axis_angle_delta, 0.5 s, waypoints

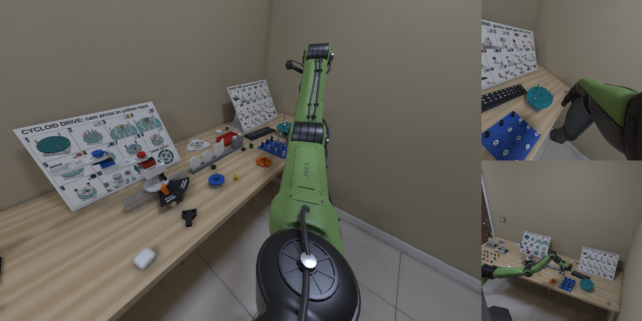R 227 -844 268, 11 -12 -99, 1 -99 12, 36, tips 15 12 125, 15 82 126, 6 43 74, -10 40 66. Base. Head -60 35. Camera 94 -77 468, 41 -71 -57, -87 -50 0

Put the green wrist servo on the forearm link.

position: 11.0 1.2 -6.5; rotation: 0.36 -0.48 -0.80 6.6; gripper: 1.6; thumb: 0.0 1.3 0.0; index: 0.0 -1.5 0.0; middle: 0.0 0.0 0.0; ring: 0.0 0.0 -0.1
base: 0.0 0.0 0.0
head: 0.0 0.1
